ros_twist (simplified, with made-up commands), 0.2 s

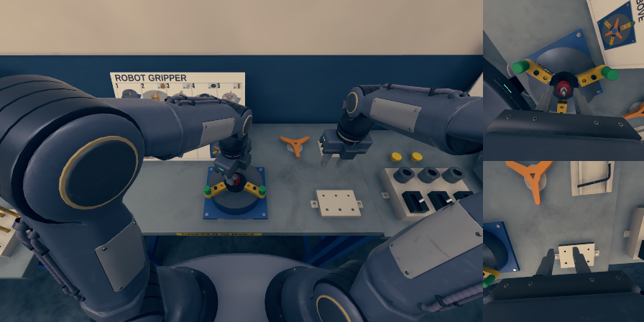R 405 -269 129, 0 0 -100, -1 -100 0, 35. L 377 19 109, 0 0 -100, 86 -51 0, 38. Base. Head 0 54. Camera 45 -2 645, 58 0 -81, 0 -100 0

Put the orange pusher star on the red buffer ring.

right_twist: {linear: {x: 0.159, y: 0.071, z: -0.039}, angular: {x: 0.00, y: 0.00, z: 0.00}}
right_gripper: {position: 0.035}
left_twist: {linear: {x: -0.022, y: 0.135, z: 0.131}, angular: {x: 0.00, y: 0.00, z: 0.00}}
left_gripper: {position: 0.038}
cmd_vel: {linear: {x: 0.000, y: 0.000}, angular: {z: 0.00}}
head: {pan: 0.00, tilt: 0.00}
